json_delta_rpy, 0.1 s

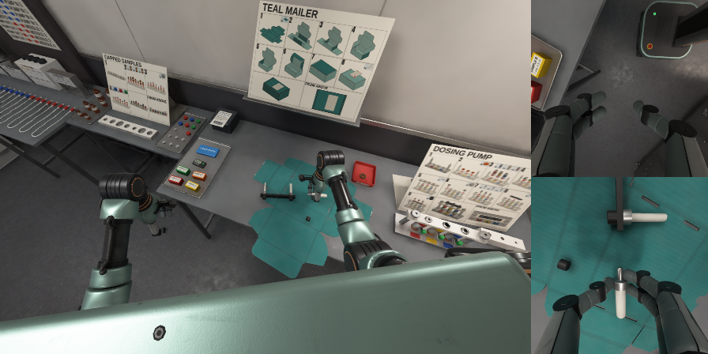R 492 -260 56, 1 4 -100, 99 -16 0, 11, tips 0 -15 145, 12 12 146, -12 14 147. L 402 300 159, 0 0 -100, -100 0 0, 37, tips 0 28 146, 12 -26 147, -12 -26 146. Base. Head -7 57. Camera 123 -9 807, 54 -7 -84, -13 -99 0

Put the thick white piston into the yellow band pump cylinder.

{"right": {"position": {"x": -1.4, "y": -3.3, "z": 2.9}, "grip": 0.00}}
